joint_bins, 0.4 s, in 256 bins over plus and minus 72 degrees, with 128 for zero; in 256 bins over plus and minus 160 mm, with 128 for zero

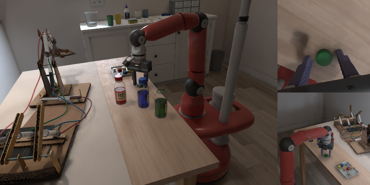R joints -7 -3 5 103 0 79 -32, 419 78 16, 0 0 -100, 70 -72 0, 51. Torso joints 189. Camera 657 916 443, -23 -85 -48, -96 29 -5

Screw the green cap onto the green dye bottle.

128 128 128 128 128 128 128 26 128
